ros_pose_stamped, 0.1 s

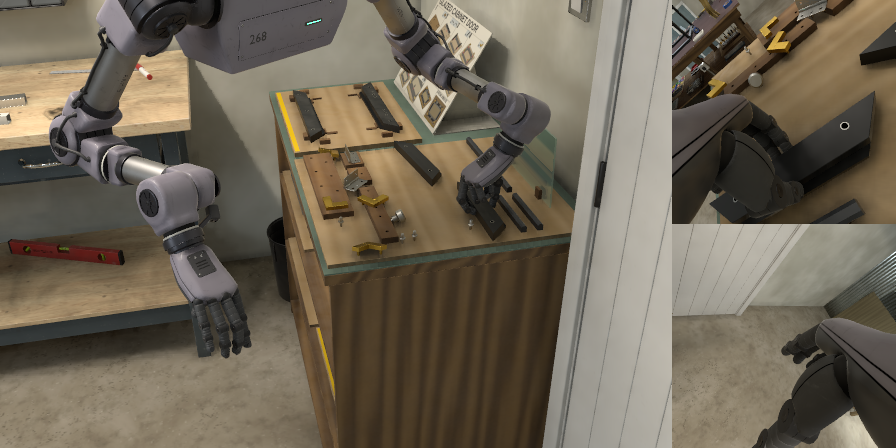R 257 -318 93, -1 -10 -100, 100 5 -2, 96, tips 15 -12 123, 26 105 124, 5 106 125, -16 106 122, -40 102 103. L 234 376 31, 6 10 -99, 52 85 12, 30, tips 14 -23 124, 22 -68 125, 5 -68 125, -11 -40 60, -27 -38 54. Base. Camera 1121 -799 843, -66 56 -51, 67 74 -4
right_pose: {position: {x: 0.2567, y: -0.3177, z: 0.0931}, orientation: {x: 0.689, y: 0.723, z: -0.039, w: 0.030}}
right_gripper: {position: 0.0960}
right_thumb: {thumb_x: 0.0150, thumb_y: -0.0120, thumb_z: 0.1231}
right_index: {index_x: 0.0259, index_y: 0.1054, index_z: 0.1244}
right_middle: {middle_x: 0.0050, middle_y: 0.1062, middle_z: 0.1253}
right_ring: {ring_x: -0.0161, ring_y: 0.1062, ring_z: 0.1217}
right_little: {little_x: -0.0397, little_y: 0.1020, little_z: 0.1032}
left_pose: {position: {x: 0.2344, y: 0.3763, z: 0.0309}, orientation: {x: 0.271, y: 0.961, z: 0.058, w: 0.016}}
left_gripper: {position: 0.0299}
left_thumb: {thumb_x: 0.0144, thumb_y: -0.0234, thumb_z: 0.1239}
left_index: {index_x: 0.0224, index_y: -0.0682, index_z: 0.1253}
left_middle: {middle_x: 0.0050, middle_y: -0.0683, middle_z: 0.1249}
left_ring: {ring_x: -0.0114, ring_y: -0.0400, ring_z: 0.0595}
left_little: {little_x: -0.0272, little_y: -0.0377, little_z: 0.0544}
base: {forward: 0.0000, left: 0.0000, turn_left: 0.000}

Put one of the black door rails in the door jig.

left_pose: {position: {x: 0.2345, y: 0.3764, z: 0.0307}, orientation: {x: 0.272, y: 0.960, z: 0.059, w: 0.016}}
left_gripper: {position: 0.0153}
left_thumb: {thumb_x: 0.0191, thumb_y: -0.0630, thumb_z: 0.1076}
left_index: {index_x: 0.0204, index_y: -0.0477, index_z: 0.1187}
left_middle: {middle_x: 0.0050, middle_y: -0.0487, middle_z: 0.1165}
left_ring: {ring_x: -0.0114, ring_y: -0.0411, ring_z: 0.0575}
left_little: {little_x: -0.0271, little_y: -0.0382, little_z: 0.0527}
base: {forward: 0.0001, left: 0.0000, turn_left: 0.000}
